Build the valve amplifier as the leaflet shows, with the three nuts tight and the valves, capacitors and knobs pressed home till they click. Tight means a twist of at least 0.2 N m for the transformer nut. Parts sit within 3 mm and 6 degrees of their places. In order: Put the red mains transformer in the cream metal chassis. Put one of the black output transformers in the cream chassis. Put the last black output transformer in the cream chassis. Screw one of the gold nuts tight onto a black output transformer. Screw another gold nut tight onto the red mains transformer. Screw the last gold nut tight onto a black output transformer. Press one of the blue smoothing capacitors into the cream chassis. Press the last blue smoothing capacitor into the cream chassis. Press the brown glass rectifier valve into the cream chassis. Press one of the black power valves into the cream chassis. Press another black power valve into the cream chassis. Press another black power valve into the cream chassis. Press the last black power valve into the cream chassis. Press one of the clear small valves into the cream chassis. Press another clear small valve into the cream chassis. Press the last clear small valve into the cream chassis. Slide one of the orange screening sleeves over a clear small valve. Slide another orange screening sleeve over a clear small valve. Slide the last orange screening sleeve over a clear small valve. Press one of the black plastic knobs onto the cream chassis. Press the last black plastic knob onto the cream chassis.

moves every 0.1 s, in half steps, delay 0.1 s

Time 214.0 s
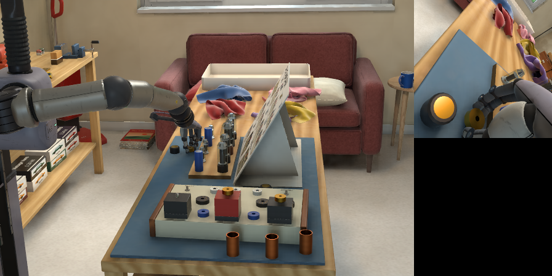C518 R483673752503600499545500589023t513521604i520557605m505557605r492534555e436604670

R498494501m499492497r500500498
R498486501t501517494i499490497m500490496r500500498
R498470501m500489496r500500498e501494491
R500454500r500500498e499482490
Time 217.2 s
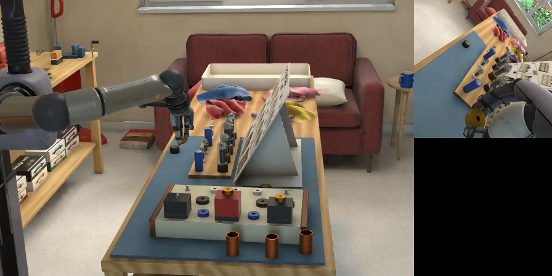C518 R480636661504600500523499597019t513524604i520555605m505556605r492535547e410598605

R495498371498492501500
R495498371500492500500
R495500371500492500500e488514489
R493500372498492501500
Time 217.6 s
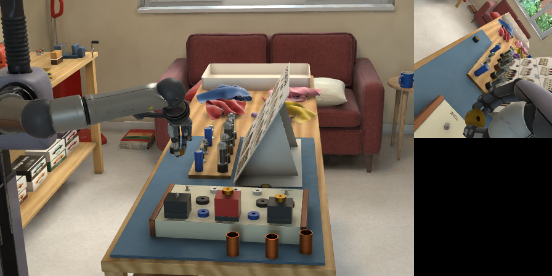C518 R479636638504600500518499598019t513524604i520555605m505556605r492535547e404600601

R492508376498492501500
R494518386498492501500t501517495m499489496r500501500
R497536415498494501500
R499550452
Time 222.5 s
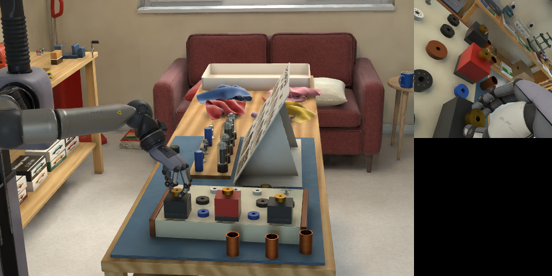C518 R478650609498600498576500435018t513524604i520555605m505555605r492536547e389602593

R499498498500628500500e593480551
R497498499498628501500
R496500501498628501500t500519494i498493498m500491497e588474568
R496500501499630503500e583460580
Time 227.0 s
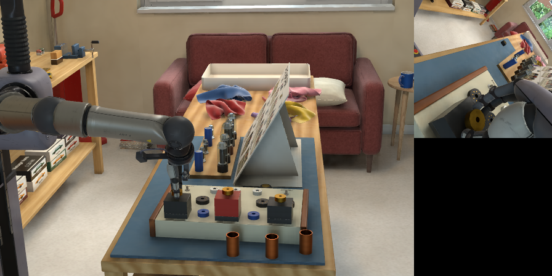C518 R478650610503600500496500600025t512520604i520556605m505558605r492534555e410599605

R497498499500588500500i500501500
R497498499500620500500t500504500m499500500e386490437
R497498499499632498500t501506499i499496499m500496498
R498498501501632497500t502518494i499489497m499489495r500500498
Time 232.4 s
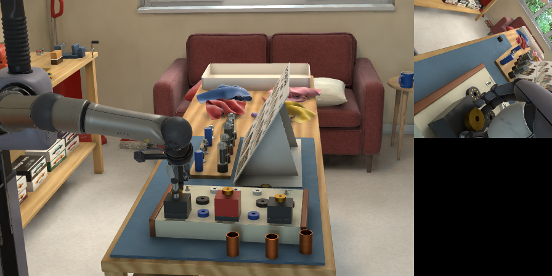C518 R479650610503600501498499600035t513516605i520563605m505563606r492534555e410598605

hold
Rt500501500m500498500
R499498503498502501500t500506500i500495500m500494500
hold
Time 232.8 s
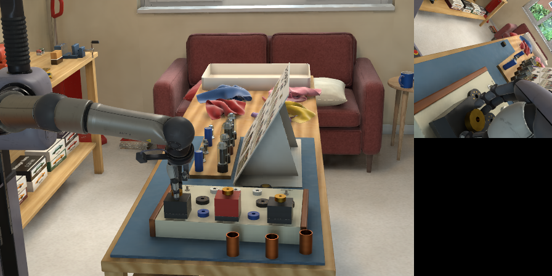C518 R478650610503600501495499600034t513516605i520563605m505562606r492534555e411598606

Rt500505500i500495500m500494500
R499496503500510500500t500505500i500495500m500495500
R499498503499546498500t500501500i501500500m500499499
R499498503497588499500t501513496i499495499m500493497r500500499e412484445
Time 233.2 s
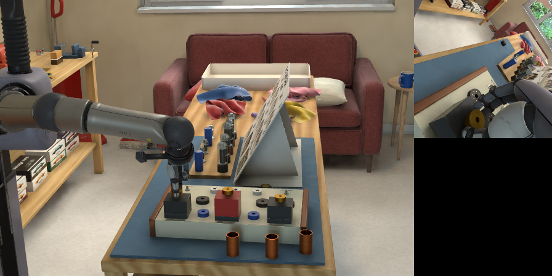C518 R478650610503600501497499600022t513522605i520556605m505556606r492534555e411597606

R496498501499620498500t502526490i498489496m500488494r500500497
R496496501501630497500t504530486i498484494m500485493
R499496503501630497500t505527488
R499496504501624497500t505527488i498483494m499484493r500500498
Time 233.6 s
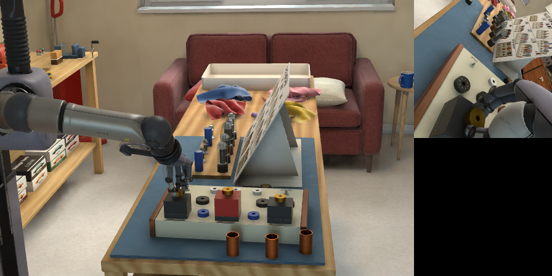C518 R479650609503600497554501584018t511526604i520556605m505555605r492534553e394594596

R500496506501618497500t505526489i497484495r500500498e447452499
R501496508501610497500t505524490i497486495m499486494r500500498e480414528
R500496506499604498500t506521492i497489497m500489496r500500498e515370571
R499496504499600498500t506519493i498491497m500491497r500500498
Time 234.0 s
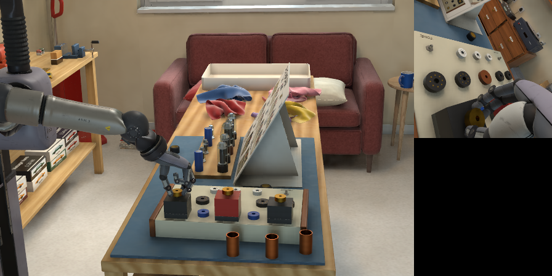C518 R478650609501600496596500528017t511525604i521555605m505554605r492534551e384586596

R499496503499600498500t506517495i498492498m500492498r500501498e573350657
R499496503499604498500t506516495m500493497r500501498e590380683
R501496502497614499500t506515496i498492498m500493497e592422680
R501496502497622499500t505513497i499492498r500501499
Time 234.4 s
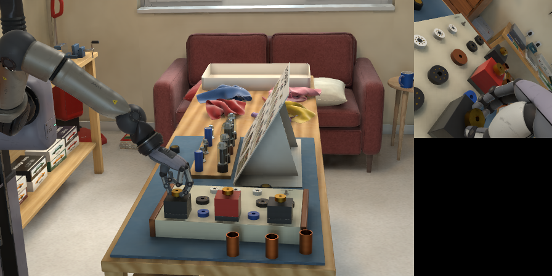C518 R478650609499600497595500469018t511524604i520556605m505554605r492535548e395561619

R501496502497630499500t505515496
R501496502497632499500t504516495i499491497r500501499e572520584
R501498502497634499500m500494498
R503498503498634501500t503515495i498492498m500496499e573552541
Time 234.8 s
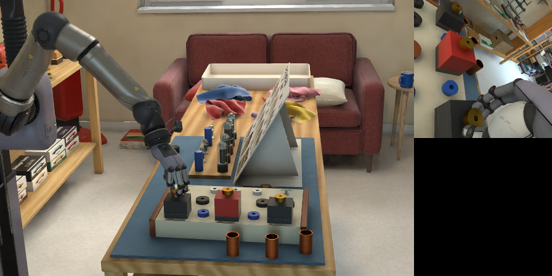C518 R477650608497600498548499412018t514523605i520555605m505553605r492536547e408558641

R503498503498634501500
R503498503498634501500
R501498502500634500500e566588497
R501498502500612500500
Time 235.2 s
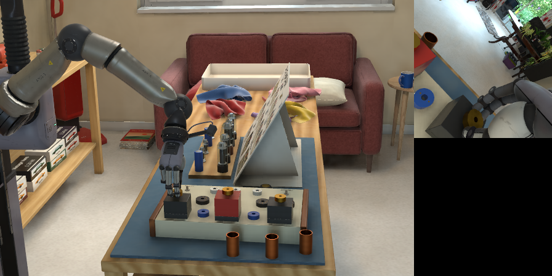C518 R476650609497600499471499404019t512522604i519554605m505553605r492536547e420567647

R501498502501570502500
hold
hold
R500498500500502500500
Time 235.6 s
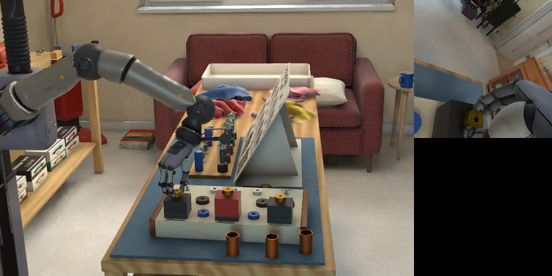C518 R476650610497600501428498430018t512523604i519554605m505553605r492536547e427578645

Rt505517495
hold
Rt503509498i500496499m500498499
R500498500500498500500t500501500i500499500m500499500
R500498500500476500500t500499500i500501500m500501500
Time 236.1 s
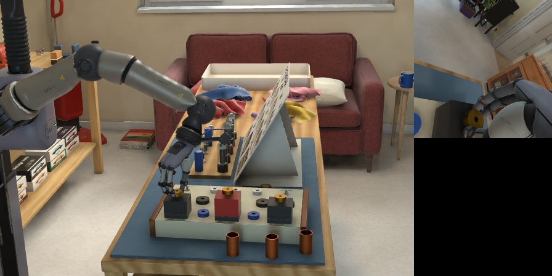C518 R476650610497600501427498431019t512523604i520555605m505553605r492536547e427578645

R500498500500436500500t500498500i500503500m500503500
R501498502501396502500t501497500i500504500m500504500e453428509
R499498504501374502500t501495500i500506500m500508500r500499502
R497498505501368502500t501495500i500505500r500499504
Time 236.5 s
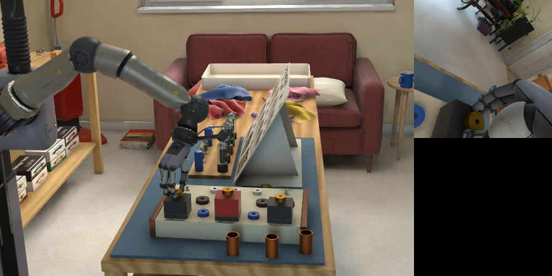C518 R477650608497600500451498413025t511519605i520557605m505556605r492536547e423572647

R497498505501368502500r500499505e430432481
R497498505501368502500t501500500m501501500r500499505
R497498505500366500500r500499504e430458447
R497498505502368499500r500499503
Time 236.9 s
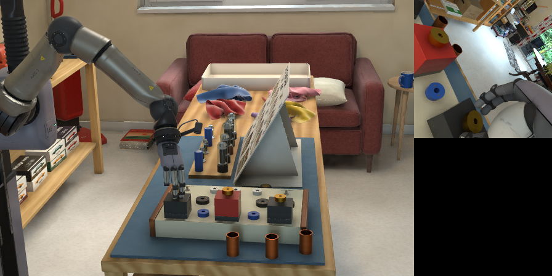C518 R477650608496600497528498404035t512515605i520562605m505563605r492535552e412560644

R497498505502372499500r500500502
R499498504500380500500
R501498502500390500500r500500501
R501498502500398500500
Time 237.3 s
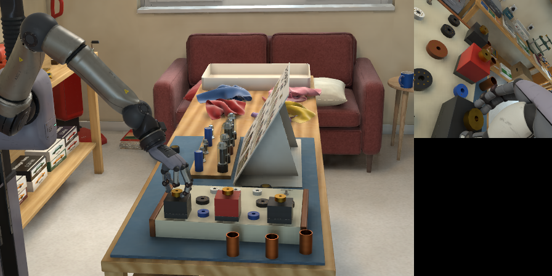C518 R478650609498600496587499451034t513516605i520562605m506563605r492534555e400557629

R501498502500402500500
R500498500500402500500e436658365
R498498501500398500500
R497498497500392500500
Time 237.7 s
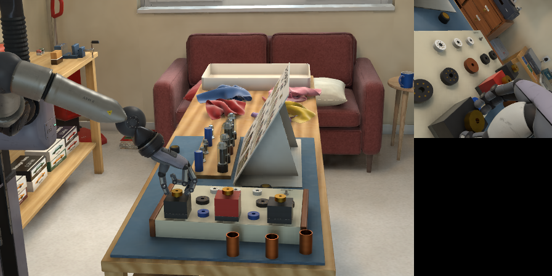C518 R479650609501600496600500509034t513516605i520562605m506563605r492534556e386577601

R497498497500386500500
R497498499502378499500
R501498502502372499500
R501498504502366499500
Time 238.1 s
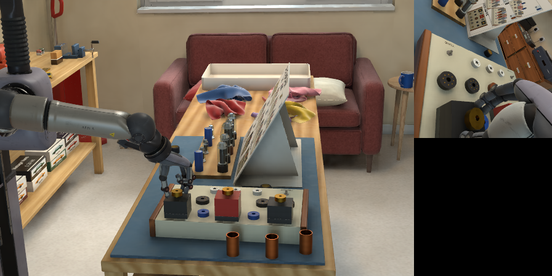C518 R478650609502600497574501568034t513516605i520562605m506563605r492534556e389593595

R502498506502366499500
R500498506502392499500
R500498506502436499500
hold
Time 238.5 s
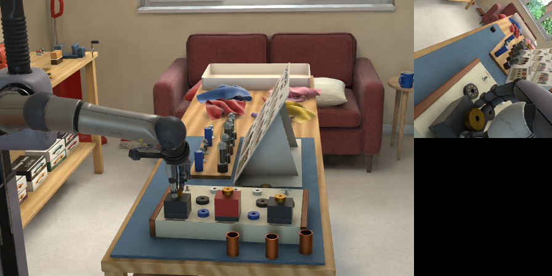C518 R478650610503600500506499600034t513516605i520562605m506563605r492534556e408597604

hold
hold
Rt500501500i500499500m500499500
R499500503t500505500i500495500m500495500
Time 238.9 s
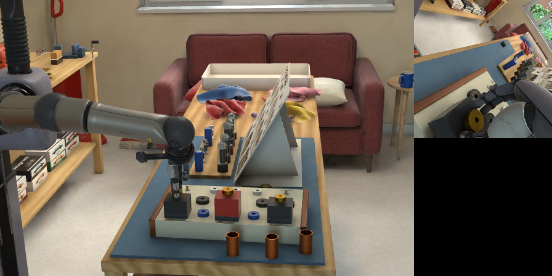C518 R478650610503600501495499600034t513516605i520562605m506563605r492534556e411598606

R499500503498502501500t500505500m500495500
Rt500505500i500495500m500495500
R499498503500510500500t500505500i500495500m500495500
R498498501499548498500t500501500i500499500m500499500
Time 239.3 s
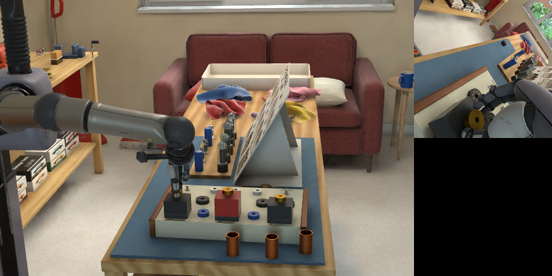C518 R478650610503600500496500600024t513521605i520557605m506558605r492534556e411598606

R498498501499590498500t501513496i499495498m499494497r500500499
R496498501499620498500t502523491i499489496m499490495r500500497e384480435
R497498503501630497500t504530487i498485494m499486493
R497496505501628497500t505530486i498483494m500485493
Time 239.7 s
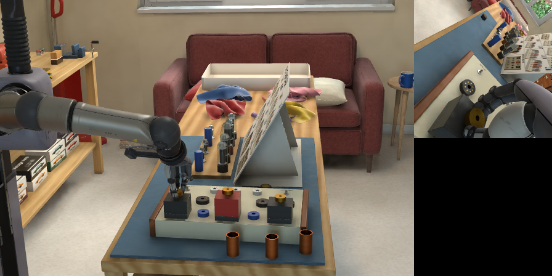C518 R479650610503600498537501593018t512525604i520556605m505555605r492534554e399595599

R497496505501624497500r500500498
R500496506501616497500t506528487r500500498
R501496508501610497500t506526489i497485495m499487495r500500498
R500496506499604498500t506523491i497487496m499489496r500500498e520364580
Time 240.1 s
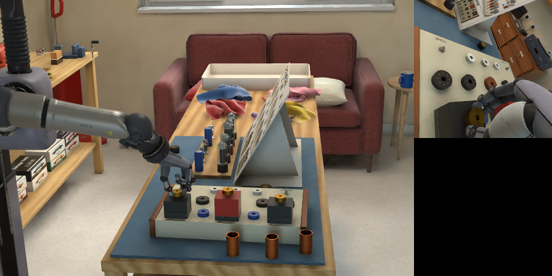C518 R479651609501600496590501543017t511525604i521555605m506554604r492534551e385589595

R499496504499600498500t506521492i498490497m499491497r500500498
R499496503499598498500t506519493i499491497m499493497r500500498
R499496503499600498500t506516495i499492498r500501498
R499494503497604499500m500494498e600426711
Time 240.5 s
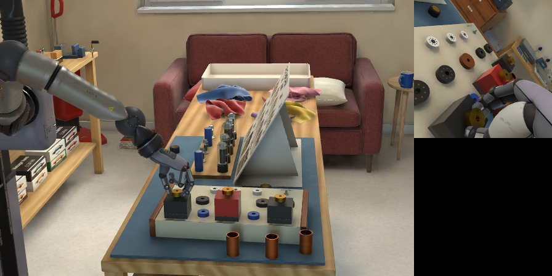C518 R478651609500600496599500484018t511524604i520555605m505554605r492534549e392565613

R501494504497610499500
R501496504497618499500t505516495i498490497m500493498r500501499
R503496501497626497500t505520493i498487496m499490496e563524595
R503496501497630499500t504521493i498487496r500501499
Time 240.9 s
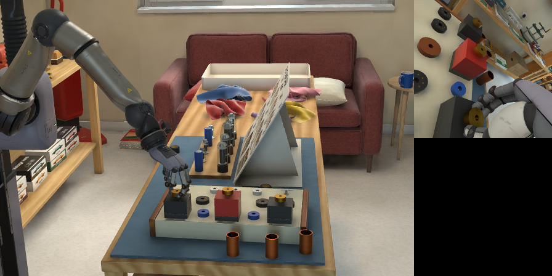C518 R477650608498600497570500428018t513524604i520556605m505554605r492535548e407556644

R503496503497634499500
R503496503498634501500m500493498
R501496502498634501500t504521493i499490497m501494498e566572508
R501496502498634501500t504520494i499491497m501495498
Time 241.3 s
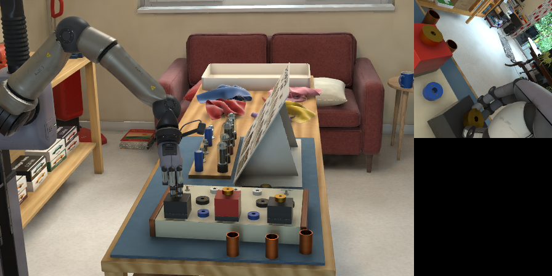C518 R477650609497600499498499400018t512523604i520554605m504552604r492536547e418564653

R501496502500626500500t505518495m500495498
R501496502500588500500t505516496i498493498m500496499
R500496500500546500500t505514496m500497499
Rt505513497i499494499
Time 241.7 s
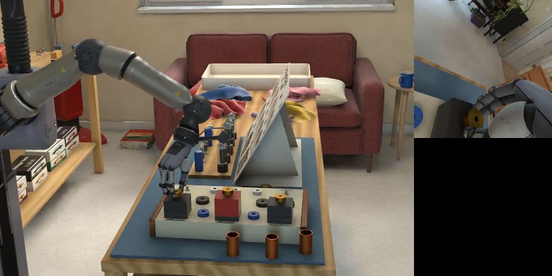C518 R476650610497600502432499427018t512523605i520554605m505553605r492536547e428577651

Rt504511497m500497499
Ri499494498m500498499
Rt503508498i499496498
R500498500498498501500t501503500i500499500m500499500
R500498500498490501500t500499500i500501500m500501500
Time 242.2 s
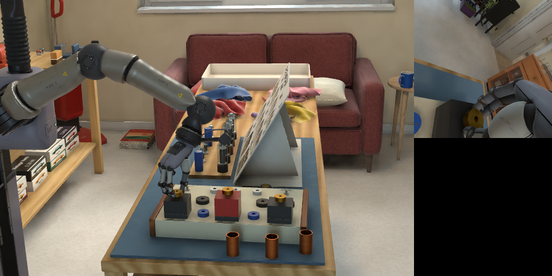C518 R476650610497600502427499431019t512522605i520555605m505553605r492536547e428579650

R500498500498454501500t500498500i500502500m500502500
R500498500500412500500t501497500i500504500m500504500e460436520
R499498503500380500500t501497500i500505500m500504500
R497496505500368500500t501495500i500506500m500507500r500499504
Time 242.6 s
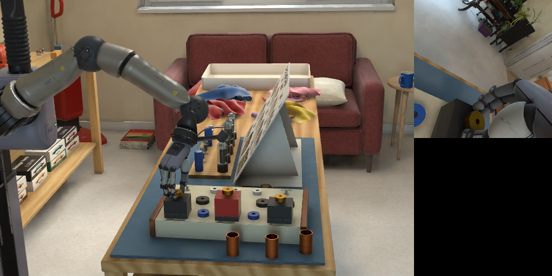C518 R477650609496600500452498412026t513519605i520558605m505557605r492536547e426574652

R497496505500366500500t500496500i500504500r500498505e436426498
R499498504501368502500t500499500r500498506
R499500504501368502500r500499505
R499498503500368500500e440462440
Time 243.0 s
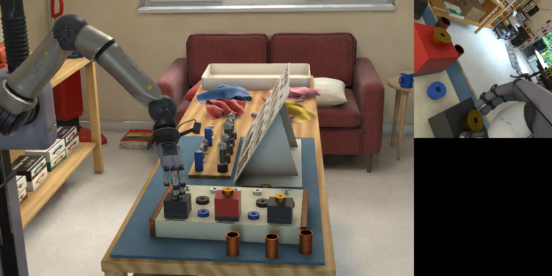C518 R477650608496600497530498405035t513515605i520563605m505563605r492534552e415561653

R497498505500374500500r500500502
R497498505502380499500
R499500503502388499500e413526320
R500498500502396499500e401566297
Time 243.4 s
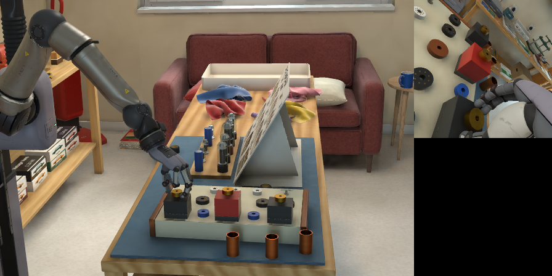C518 R477650609498600496587499451034t513516605i520563605m505563605r492534555e404556639

R500498500500402500500
R501498504500400500500
R501496502500394500500
R499496498500388500500
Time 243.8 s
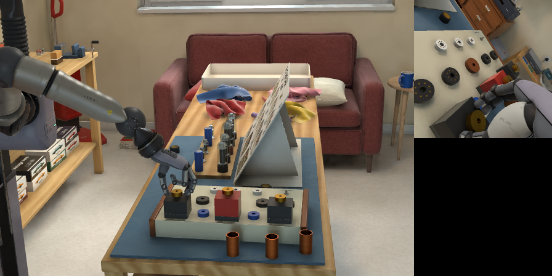C518 R479650610500600496600500509034t513516605i520563605m505563605r492534555e388571606

R496498495500380500500
R497498497502374499500
R498496501502370499500
R501496504502366499500
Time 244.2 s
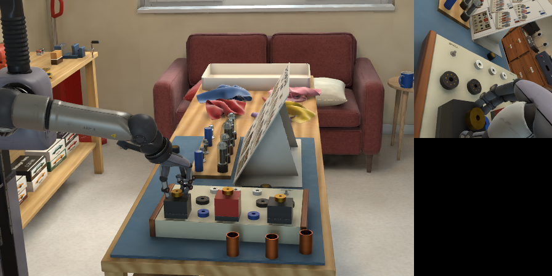C518 R478650609502600497570501572034t513516605i520563605m505563605r492534555e389591595

R502498506502366499500
R500498506502386499500
R500498506502428499500
hold
